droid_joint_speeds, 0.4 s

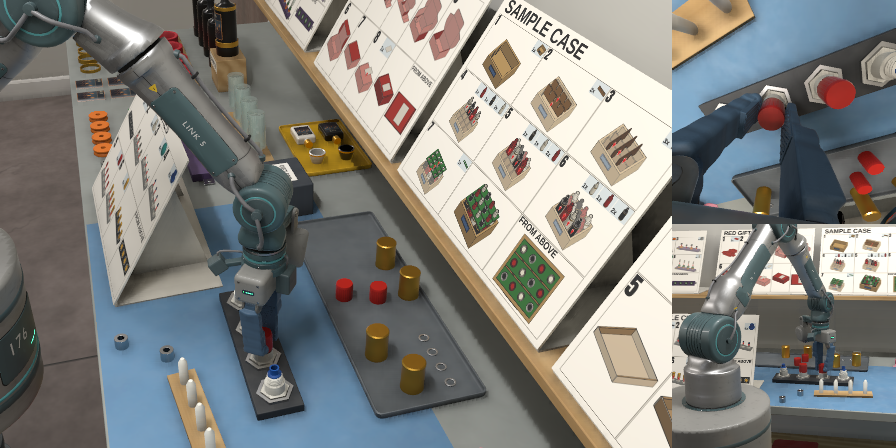R joints 4 40 102 1 39 12, 583 -41 56, -1 1 -100, 29 96 0, 29. Torso joints 167. Base. Camera 713 -993 881, -2 84 -54, 100 4 2

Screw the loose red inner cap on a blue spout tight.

[0.03, 0.04, -0.07, -0.01, 0.03, 1.94, 1.00, 0.000, 0.000, 0.000, 0.000]
